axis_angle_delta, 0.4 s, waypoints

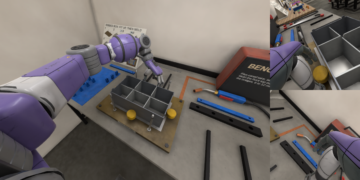R 491 -250 255, -1 0 -100, 96 29 -1, 63, tips 15 7 124, 23 86 126, 6 86 125, -10 40 66. L 558 168 73, -24 1 -97, 1 100 1, 63, tips 15 -8 124, 24 -86 126, 6 -86 125, -10 -40 66. Base. Camera 172 42 433, 60 36 -71, 52 -85 0

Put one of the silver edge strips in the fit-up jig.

right gripper: 6.3; thumb: 0.0 0.0 0.0; index: 0.0 0.0 0.0; middle: 0.0 0.0 0.0; ring: -0.1 0.0 0.0
left position: 0.7 0.0 6.3; rotation: 0.88 0.36 -0.31 0.1; thumb: 0.0 0.0 0.0; index: 0.0 0.0 0.0; middle: 0.0 0.0 0.0; ring: 0.0 0.0 0.0
base: 0.0 0.0 0.0
